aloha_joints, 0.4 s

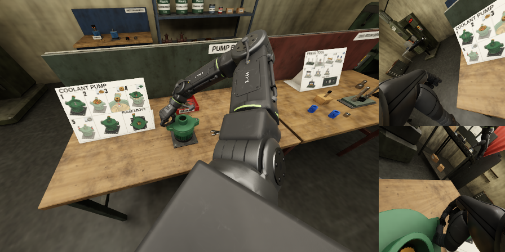R joints -38 113 2 100 -17 38 77, 439 -369 118, 10 3 -99, 32 95 6, 6, tips 14 25 90, 15 50 92, 6 37 55, -8 33 50, -18 33 45. L joints 104 37 -91 105 69 -81 69, 559 102 305, 0 0 -100, -100 0 0, 81, tips 13 10 103, 18 -89 104, 3 -90 105, -11 -90 102, -24 -88 86. Torso joints 749. Base. Head -56 48. Camera 98 -67 598, 38 -56 -74, -83 -56 0
[1.818, 0.653, -1.582, 1.828, 1.196, -1.411, 1.208, 1.00, 0.013, 0.010, 0.103, 0.018, -0.089, 0.104, 0.003, -0.090, 0.105, -0.011, -0.090, 0.102, -0.024, -0.088, 0.086, -0.656, 1.976, 0.034, 1.738, -0.302, 0.670, 1.340, 0.07, 0.014, 0.025, 0.090, 0.015, 0.050, 0.092, 0.006, 0.037, 0.055, -0.008, 0.033, 0.050, -0.018, 0.033, 0.045, 0.749, 0.000, 0.000, 0.000, -0.970, 0.830]

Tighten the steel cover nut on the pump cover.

[1.817, 0.652, -1.583, 1.826, 1.195, -1.410, 1.206, 1.00, 0.013, 0.010, 0.103, 0.018, -0.089, 0.104, 0.003, -0.090, 0.105, -0.011, -0.090, 0.102, -0.024, -0.088, 0.086, -0.424, 2.095, -0.299, 2.098, 0.014, -0.143, 1.869, 0.00, 0.015, 0.033, 0.087, 0.017, 0.038, 0.086, 0.006, 0.038, 0.053, -0.009, 0.034, 0.048, -0.018, 0.034, 0.043, 0.749, 0.000, 0.000, 0.000, -0.969, 0.830]
